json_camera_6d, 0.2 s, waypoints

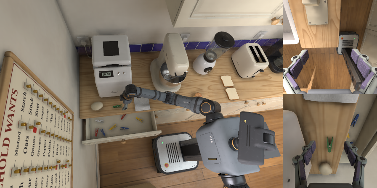R -136 71 1155, -31 41 86, 18 91 -37, 76. L 156 664 763, -11 39 91, -15 -92 37, 106. Camera 2055, 12 -39 -91
{"right": {"position": [-0.136, 0.071, 1.155], "rotation": [0.932, -0.039, 0.360, 0.180, 0.913, -0.367], "gripper": 0.076}, "left": {"position": [0.156, 0.664, 0.763], "rotation": [-0.983, 0.093, -0.161, -0.148, -0.917, 0.370], "gripper": 0.106}}

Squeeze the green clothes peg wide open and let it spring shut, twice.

{"right": {"position": [-0.139, 0.074, 1.161], "rotation": [0.936, -0.041, 0.348, 0.175, 0.915, -0.363], "gripper": 0.040}, "left": {"position": [0.155, 0.665, 0.763], "rotation": [-0.982, 0.093, -0.162, -0.148, -0.917, 0.370], "gripper": 0.106}}
